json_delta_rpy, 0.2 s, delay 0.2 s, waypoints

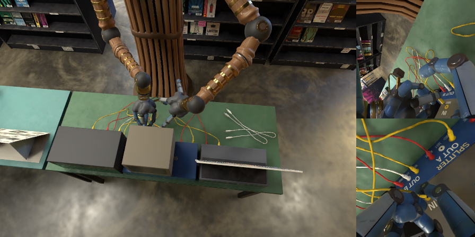R 662 40 930, 57 0 -82, 82 1 57, 0, tips 0 16 154, 11 0 179, 0 -24 111, -10 0 179. L 549 168 1006, -37 -52 -77, 5 82 -58, 25, tips 0 23 163, 144 0 160, 0 -22 163, -143 0 160. Base. Camera 1104 305 2061, -41 -7 -91, -10 99 -3

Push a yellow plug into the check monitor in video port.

{"right": {"position": {"x": 5.3, "y": -3.5, "z": 0.9}, "rotation": {"roll": 0.0, "pitch": 0.1, "yaw": 0.0}, "thumb": {"thumb_x": 0.0, "thumb_y": 3.2, "thumb_z": -2.8}, "index": {"index_x": -15.4, "index_y": -0.9, "index_z": -9.6}, "middle": {"middle_x": 0.0, "middle_y": -1.8, "middle_z": 1.9}, "ring": {"ring_x": 15.7, "ring_y": 0.0, "ring_z": -9.8}}, "left": {"position": {"x": 0.1, "y": -0.4, "z": -0.4}, "thumb": {"thumb_x": 0.0, "thumb_y": -0.7, "thumb_z": -0.6}, "index": {"index_x": 3.3, "index_y": 0.0, "index_z": -3.3}, "middle": {"middle_x": 0.0, "middle_y": 0.1, "middle_z": -0.4}, "ring": {"ring_x": -2.7, "ring_y": 0.0, "ring_z": -2.2}}, "base": {"forward": 0.1, "left": 0.7, "turn_left": 0.0}}
